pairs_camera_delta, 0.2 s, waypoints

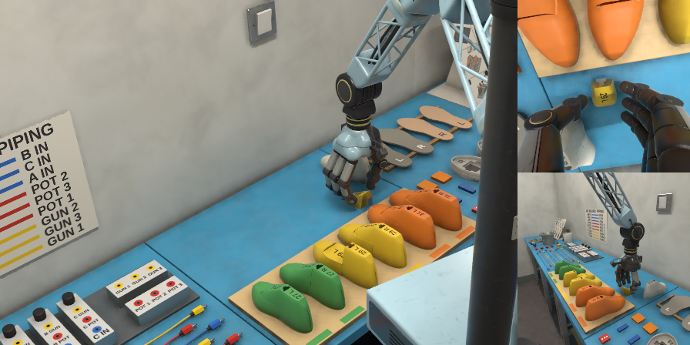R 250 36 1844, 6 85 52, -88 29 -38, 58, tips 0 -39 176, 30 34 178, 0 43 178, -30 44 178. Camera 1067, -9 -85 -53

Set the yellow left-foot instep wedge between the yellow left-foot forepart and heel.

position x=+1 y=+9 z=+5 rotation rx=+0.1 ry=+0.0 rz=+0.0 grip=+1 thumb thumb_x=+0 thumb_y=+0 thumb_z=+0 index index_x=+0 index_y=+0 index_z=+0 middle middle_x=+0 middle_y=+0 middle_z=+0 ring ring_x=+0 ring_y=+0 ring_z=+0
